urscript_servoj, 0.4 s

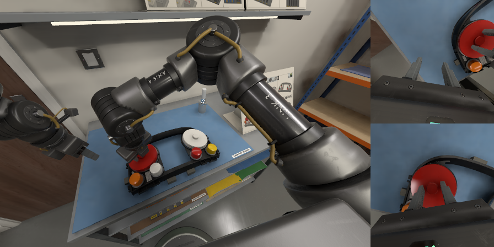R joints 115 -13 -106 103 -67 2 -16, 452 86 85, 29 7 -96, 64 -75 14, 40. L joints 124 45 -112 131 -67 9 -40, 455 253 140, 20 -14 -97, -57 -82 0, 51. Torso joints 667. Base. Head -14 43. Camera 131 -20 519, 71 -18 -68, -25 -97 0
servoj([2.0041, -0.2234, -1.8579, 1.7927, -1.1712, 0.0381, -0.2757]) # right
rq_move(161) # right
servoj([2.1714, 0.7921, -1.9630, 2.2853, -1.1734, 0.1585, -0.6903]) # left
rq_move(138) # left
set_torso([0.667])
set_base([0.000, 0.000, 0.0000])
set_head([-0.2489, 0.7496])

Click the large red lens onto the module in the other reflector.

servoj([2.0535, -0.1965, -1.8164, 1.8037, -1.1912, 0.0915, -0.2881]) # right
rq_move(92) # right
servoj([2.1712, 0.7908, -1.9627, 2.2863, -1.1733, 0.1577, -0.6883]) # left
set_base([0.000, 0.000, -0.0001])
set_head([-0.2498, 0.7476])
